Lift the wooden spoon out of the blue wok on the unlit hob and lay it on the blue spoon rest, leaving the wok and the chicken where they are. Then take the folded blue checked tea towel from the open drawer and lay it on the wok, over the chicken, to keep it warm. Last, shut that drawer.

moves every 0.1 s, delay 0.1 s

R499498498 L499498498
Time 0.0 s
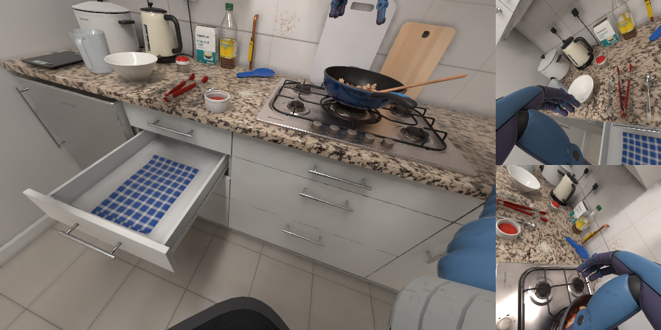C543 R567499396500600500456500590116t515473639i523611642m506611642r489611637e658525328 L437500382500600500544500410116t515527639i523389642m506389642r490388637e366491277

L500499499
R499499499
Re502499498 Le501500503
L499499498
Re504494495 Le500495501
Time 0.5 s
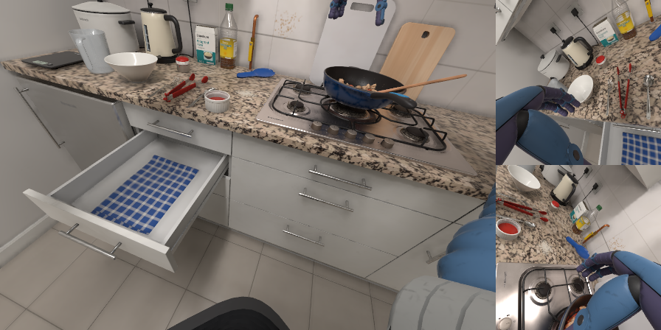C542 R566501397500600500456500590116t515473639i523611642m506611642r489611637e658525328 L436501382500600500544500410116t515527639i523389642m506389642r490388637e366492277

Re505494494 Le500495501
Re506491493 Le501492500
R500500498e506492493 Le500494501
R500500499e506491493 L499501499e500493501
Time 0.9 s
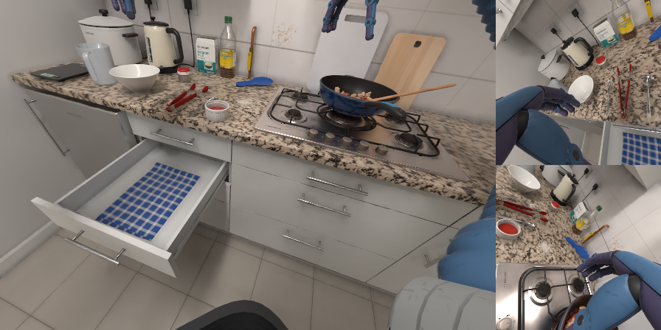C541 R565506399500600500456500590116t515473639i523611642m506611642r489612637e659528328 L435506384500600500544500410116t515527639i523389642m506389642r490388637e364494278

Re506488492 Le500490500
Re506488493 Le499492501
Re507487492 Le499490500
Re507485491 Le500488500
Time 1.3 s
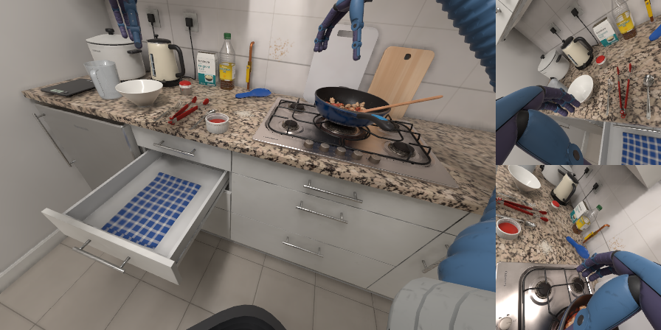C539 R563515402500600500456500590116t515473639i523611642m506611642r489612637e659532329 L433515387500600500545500410116t515527639i523389642m506389642r490388637e361499279

Re507485491 Le500489500
Re506486492 L499500499e500490501
Re506485492 Le500489501
Re506484491 Le500488500
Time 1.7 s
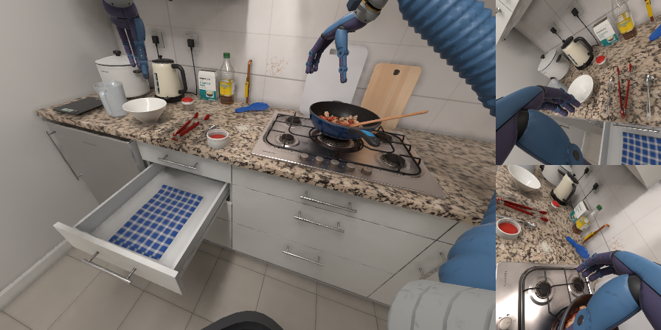C537 R560527406500600500455500589116t515473639i523611642m506611642r489612637e661536329 L431528391500600500545500411116t515527639i523389642m506389642r490388637e358504282

Re506485492 Le501489501
Re505486493 Le501490501
Re504486494 Le501491502
Re504487494 Le501491502
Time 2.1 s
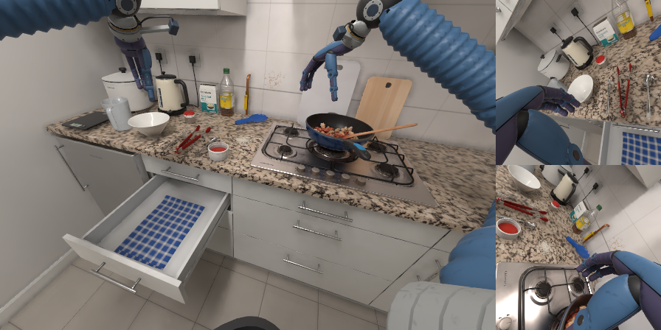C536 R559536409500600500455500589116t515473639i523611642m506611642r489612637e661539329 L429536394500600500545500411116t515527639i523389642m506389642r490388637e356508283

R500497498e504487494 L499498498e501490502
Re504485494 Le501490502
Re504484494 L500497498e501489502
Re504484494 Le501489502
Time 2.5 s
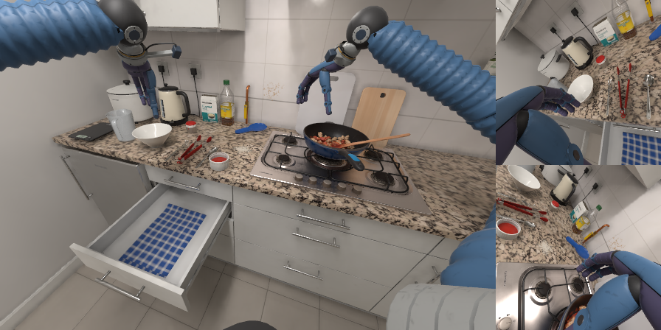C534 R558544411500600499455501589116t515473639i523611642m506611642r489612637e662542328 L428545396500600500545500411116t515527639i523389642m506389642r490388637e354512285

Re504484494 Le501489502
Re504485495 Le501490502
Re503487496 Le501492503
R499498498
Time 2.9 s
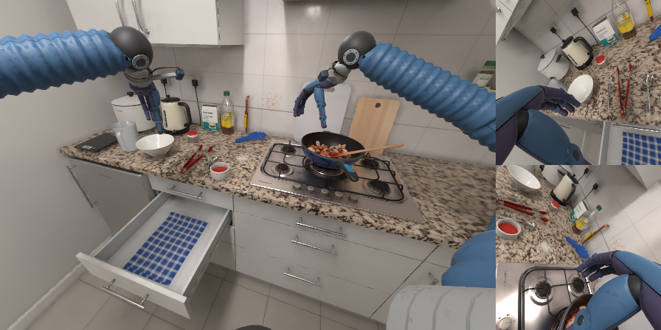C533 R557554413500600500455500589116t515473639i523611642m506611642r489612637e663544328 L427554398500600500545500411116t515527639i523389642m506389642r490388637e352517286

Re501493498 L499498498e502496503
Le502496502
R499494499 L500494499
Re500497500 Le503500504
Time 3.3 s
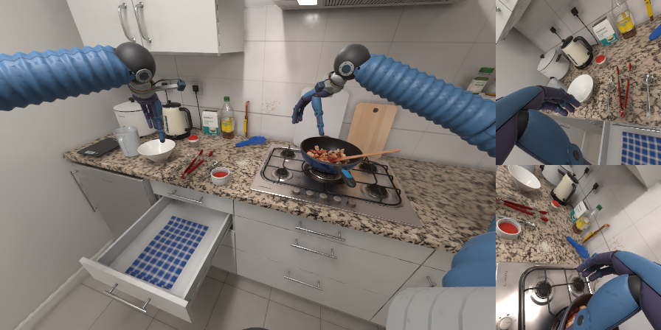C533 R556559414500600500455500589116t515473639i523611642m506611642r489612637e663546328 L426559399500600500545500411116t515527639i523389642m506389642r490388637e352519287

hold
hold
hold
hold
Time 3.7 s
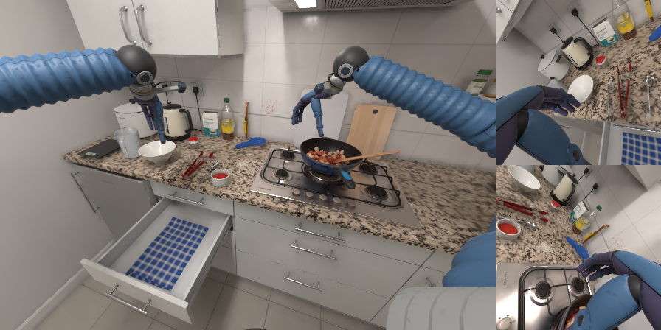C533 R556560414500600500455500589116t515473639i523611642m506611642r489612637e663546328 L426560399500600500545500411116t515527639i523389642m506389642r490388637e352519287

L499497498
hold
Rr500496501
Rr499472498
Ri501500500r500431474
Rr501429445
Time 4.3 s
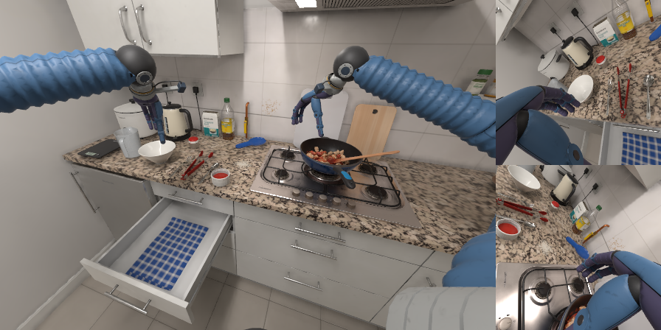C533 R556559414500600500455500589116t515473639i523611642m506611642r489601638e663546328 L426560399500600500545500411116t515527639i523389642m506389642r490388637e351519287

Rr503458440
Rr502489462
hold
Rr500500496
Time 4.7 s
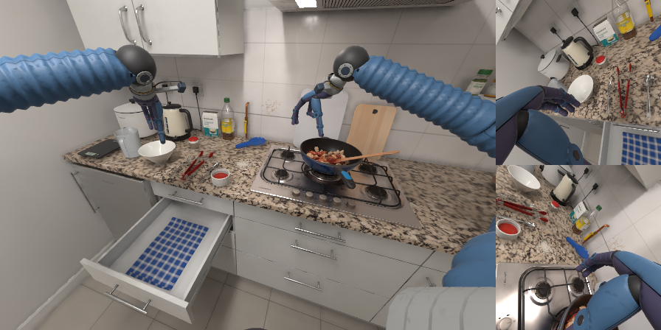C533 R556559414500600500455500589116t515473639i524611642m506611642r491531574e663546328 L426560399500600500545500411116t515527639i523389642m506389642r490388637e351519287

R500498499t500502501i500498500m500498500 L499498497
R502499500500498500500t500505502i500494500m500494500 L496500493
R505500501499495500500t500508502i500491500m500491500 L491501487
R508500502499491500500t500510502i500490500m500490500 L485503478500499500500
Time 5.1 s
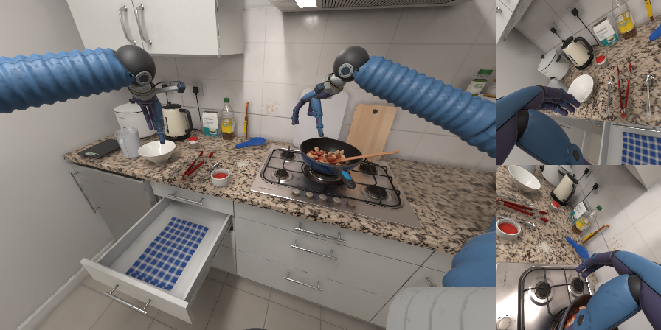C533 R557560415500600500454500589116t515475639i524608642m506608642r491531571e663546327 L426560398500600500545500411116t515527639i523389642m506389642r490388637e351519286

R511501504498487501500t500510502i500490500m500490500 L479505470500498500500
R515502507497484501500t500508502i500490500m500489500 L474507462500498500500e475506471
R517502508497483501500t500510500i500490500m500489500 L471508458500498500500e473506466
R517502508497482501500i500490500m500489500 L470509456e473507463
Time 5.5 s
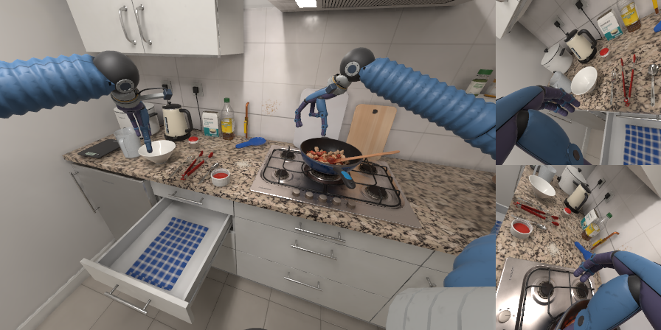C533 R561561417500600496439503579092t515487642i524594642m506595642r491531571e664547326 L418563387500600500547500412116t515527639i523389642m506389642r490388637e342522276

R517503509497482501500t500505499i500490500m500490500 L470509456499498499500e474509462
R518503509497482501500t500505500i500489500m500490500 L469509456499498499500e475510460
R518502509497482501500t500507498i500489500m500490500 L469509456500498500500e476511458
R517503508496482500500t500508500i500495500m500495500 L469509455500498500500e479510457
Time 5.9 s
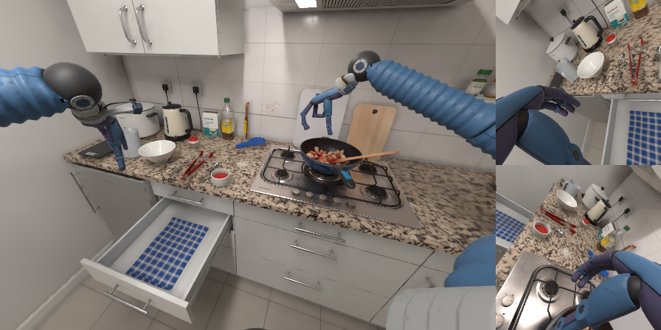C533 R570563422500600491418505558069t515495643i524579642m506579642r491531571e664548326 L404568366500600500549500413116t515527639i523389642m506389642r490388637e327526253

R517503508496481500500t500507501i500495500m500495500 L470509455499498500500e480509455
R517503509497481501500t500508501 L469509456499498500500
R517502509497482501500t500510501 L469509456499498500500
R517503508497482499500t500506501i499496499m500496499r500500499 L469509456499498500500
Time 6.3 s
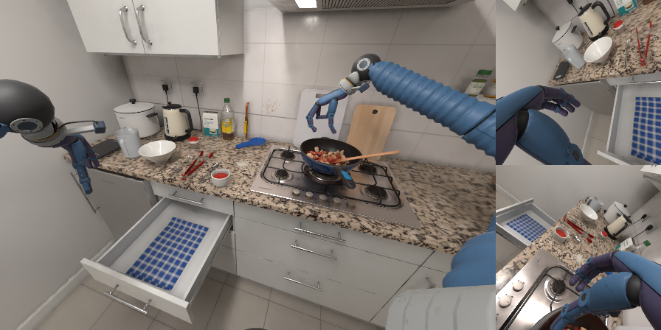C533 R577565425501599487407506536054t515504643i524573642m506573642r491531571e663547329 L393572350500600501552500414116t515527639i523389642m506389642r490388637e321530238

R517503508497482498500t499500500i499500500m501500500r500501500 L469509456500498500500e488511448
R517503509497482498500t500501500i500501500 L469509456500498500500
R516502508497482498500 L470509455499498500500
R516503508497482498500t500502500 L470509455499498500500
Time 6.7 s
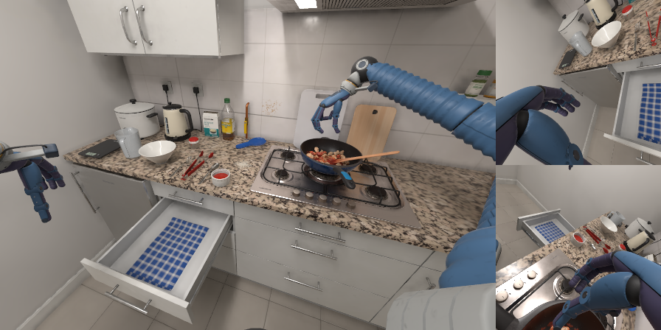C533 R585567429506598484401508510048t515509644i523571642m507572642r491532570e659545335 L380577332500600501554501416116t515527639i523389642m506389642r490388637e315535214

R516503508497482497500m499500500r500499500 L469509456500498500500
R517502508497482497500 L469510456500498500500
R516502508497481497500e483490518 L469510456500498500500
R516503508497481497500 L470509456500498500500e509512442
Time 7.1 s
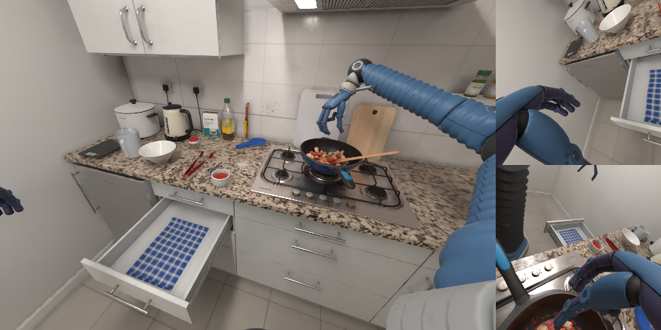C533 R592569433514597482402511482047t515511644i524572642m506572642r491531571e653543342 L367581314500600500556500417116t515527639i523389642m506389642r490388637e314542189

R516502508497482497500 L471509458499498500500e510511444
R516503508497482497500 L474507463
R516504508498482497500 L480506470500499500500
R514509507498484497500e487483509 L486504479500499500500
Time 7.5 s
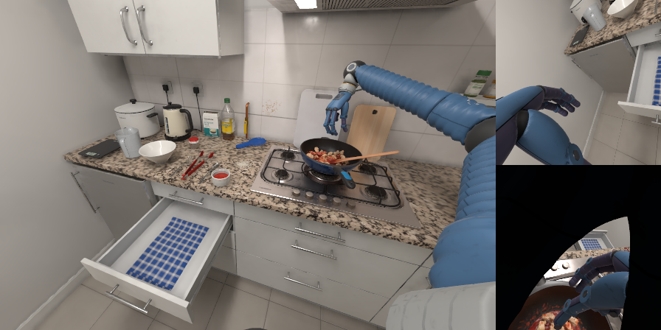C533 R600571438522596482411512456047t515511644i524572642m506572642r491531571e647540348 L355585297500600500558500419116t515527639i523389642m506389642r490388637e319548165

R514511506498486497500e488474506 L491501487
R517514506499487498500e489478507 L495500493
R518523505499487498500e491488506
R519531505499487497500e492498507 L499499498
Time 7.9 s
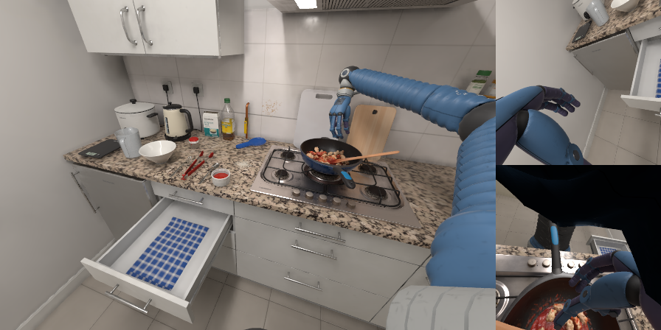C533 R607577441528595485423513437047t515511644i524572642m506572642r491531571e643532351 L351587291500600500559500419116t515527639i523389642m506389642r490388637e322550156

R520534505500487497500e494505507
R519533505500488498500e494506507
R516528504500490498500
R511520502500492498500
